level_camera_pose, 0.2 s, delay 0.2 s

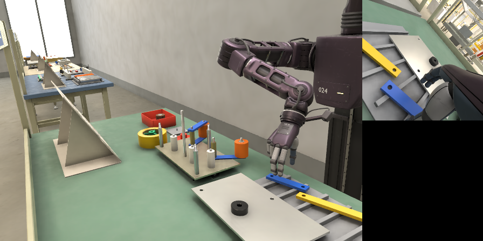R 255 374 714, -1 100 0, -71 -1 -70, 67, tips 12 -1 104, 20 79 105, 5 79 106, -8 34 55, -18 33 50. Base. Camera 445, -2 30 95, 100 7 0
R564594429499600500429499430067t500500500i500500500m500500500r500500500l500500500 B500500500

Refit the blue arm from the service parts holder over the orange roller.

R564594428499600500428500431067
